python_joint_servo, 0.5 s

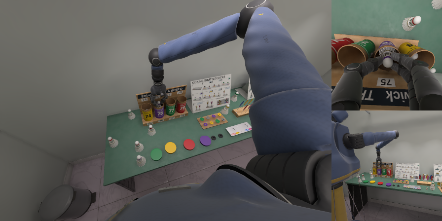R joints 107 33 -120 106 -65 6 71, 749 -165 202, 2 1 -100, -1 100 1, 18, tips 0 -21 177, 15 19 178, -15 21 179. Torso joints 782. Base. Camera 133 -29 816, 63 -20 -75, -30 -95 0
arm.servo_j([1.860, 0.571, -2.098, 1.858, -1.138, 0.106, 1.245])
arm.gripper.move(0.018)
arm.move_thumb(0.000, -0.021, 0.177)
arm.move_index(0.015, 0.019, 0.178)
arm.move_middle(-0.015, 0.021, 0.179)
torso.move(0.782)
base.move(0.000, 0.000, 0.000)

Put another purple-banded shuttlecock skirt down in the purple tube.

arm.gripper.move(0.029)
arm.move_thumb(0.000, -0.027, 0.177)
arm.move_index(0.015, 0.025, 0.179)
arm.move_middle(-0.015, 0.027, 0.179)
